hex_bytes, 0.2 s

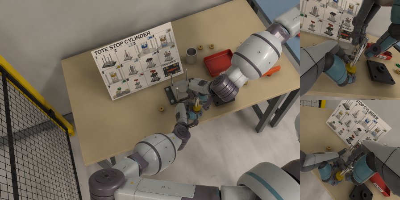R 76 1208 606, -1 100 -2, -65 1 76, 27, tips 22 34 153, 34 81 155, 9 82 154. L 70 1314 603, 64 65 42, 55 0 -84, 21, tips 21 -29 153, 22 -85 155, 9 -56 79. Base. Camera 1350, -11 89 45, 99 12 0

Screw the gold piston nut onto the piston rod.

8018067FB7F3803CF3C71800800800800800800800800800800800800800800800F28800800800800800800800800800800800800
